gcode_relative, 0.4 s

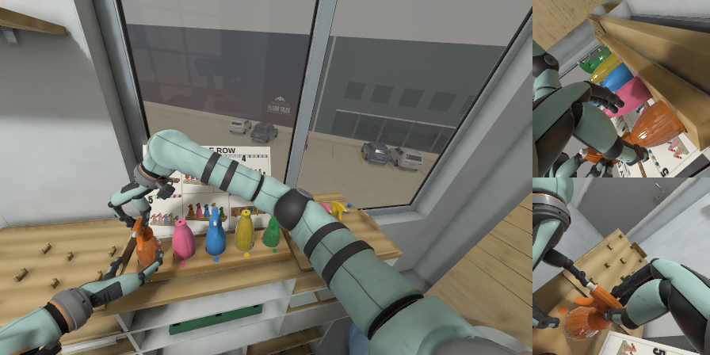R 585 27 166, 0 0 -100, 28 96 0, 8, tips 12 22 105, 21 41 105, 3 44 105. L 544 34 95, 94 -28 -22, 28 96 0, 64, tips 13 -1 104, 18 -78 105, 3 -78 105. Base. Head -31 19. Camera 183 -48 489, 72 -49 -49, -51 -85 11

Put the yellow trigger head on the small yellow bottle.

T1 G91 G1 X3.8 Y2.6 Z0.0 A-0.2 B0.0 C-3.7 S0.0
T2 G91 G1 X0.0 Y0.0 Z0.0 A0.0 B0.0 C0.0 S64.5
